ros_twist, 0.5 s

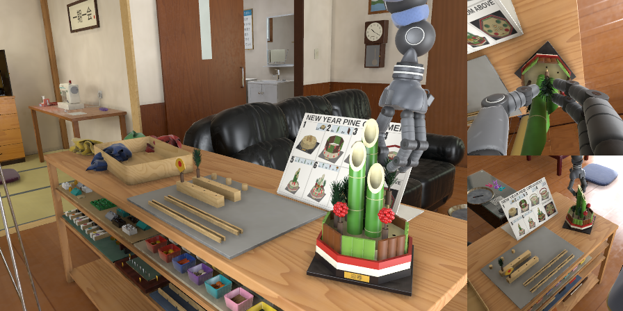R 796 -598 234, -16 6 -99, -40 -92 1, 23, tips 0 -22 176, 15 24 178, -15 23 178. Camera -20 -967 476, 66 71 -25, 73 -69 -4

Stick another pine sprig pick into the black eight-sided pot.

twist: {linear: {x: 0.007, y: 0.001, z: -0.026}, angular: {x: 0.00, y: 0.00, z: 0.00}}
gripper: {position: 0.008}
thumb: {thumb_x: 0.000, thumb_y: 0.000, thumb_z: 0.000}
index: {index_x: 0.000, index_y: 0.000, index_z: 0.000}
middle: {middle_x: 0.000, middle_y: 0.000, middle_z: 0.000}
